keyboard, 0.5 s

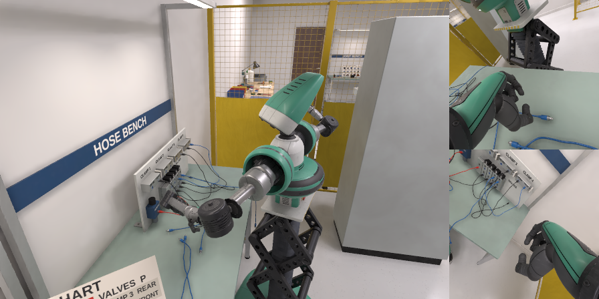R 280 502 1606, 0 100 0, -100 0 9, 11, tips 17 29 107, 18 65 108, 7 44 74, -10 41 66, -22 39 59. L -104 786 900, 19 97 -12, -84 9 -53, 11, tips 17 -29 107, 18 -65 108, 6 -43 75, -10 -41 66, -21 -39 60. Base. Camera 886, 0 40 92, 100 1 0

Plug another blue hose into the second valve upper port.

R> x1 L> a5 f55 s5 k2 e20 j4
